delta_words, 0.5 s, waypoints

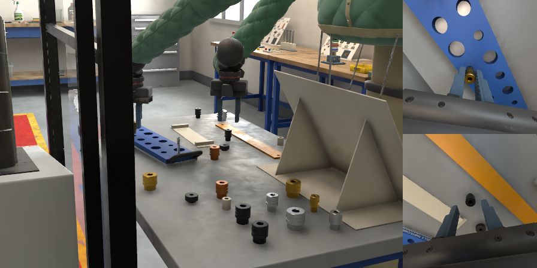R 91 387 1590, 0 100 0, 97 0 -23, 43. L -207 404 1560, 0 100 0, 97 0 -22, 19. Base. Camera 462, 0 27 96, 100 -1 0

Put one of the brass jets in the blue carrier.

R near 2 tipaway 0 close 1 L near 2 tipaway 0 close 8 B500500500
